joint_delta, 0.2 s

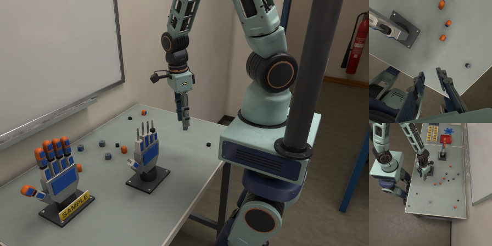R joints -41 21 -46 140 20 31 -72, 317 -29 168, -7 -8 -99, 78 -63 0, 38. Torso joints 434. Base. Camera -124 759 644, 42 -77 -48, -87 -49 1

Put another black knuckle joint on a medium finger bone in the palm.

R655558547535682429386500 B500500500
